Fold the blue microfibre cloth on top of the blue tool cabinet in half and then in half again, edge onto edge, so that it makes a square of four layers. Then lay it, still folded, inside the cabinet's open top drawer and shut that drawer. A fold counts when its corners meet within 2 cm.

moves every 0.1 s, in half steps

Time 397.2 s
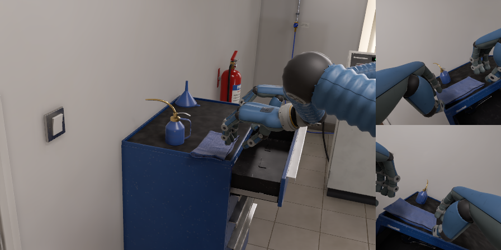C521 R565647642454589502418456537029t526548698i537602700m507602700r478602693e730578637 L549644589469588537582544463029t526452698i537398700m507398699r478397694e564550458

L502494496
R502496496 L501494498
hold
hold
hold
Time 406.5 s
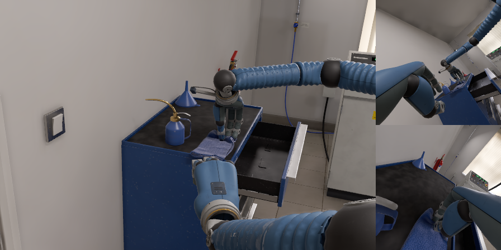C521 R538663644501600503533496594000t527560698i539583701m508582698r478581694e636587623 L520644496492564577506577436034t526455698i537395700m507395699r478394694e553567339

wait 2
Rt504533487
hold
R503496499
R503490495e481490489
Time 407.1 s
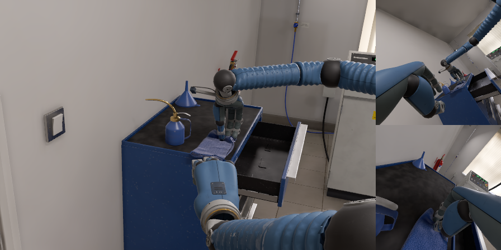C521 R538663644501600503533497594000t526560698i537583701m507582698r478581694e636587623 L520644496492564577506577436034t526455698i537395700m507395699r478394694e553567339

R502480492e483478490
R498468481503500499500e476464485
R495456473505500498500e465452479
R491448463508500497500
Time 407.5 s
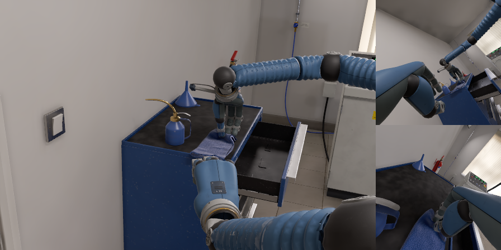C521 R537658642501600505533495594000t526560698i537583701m507582698r478581694e635581622 L520644496492564577506577437034t526455698i537395700m507395699r478394694e553566340

R489446457511500494500e452444462
R489446457511500494500e451444459
R487450461511500494500e448444456
R493466472e459466465
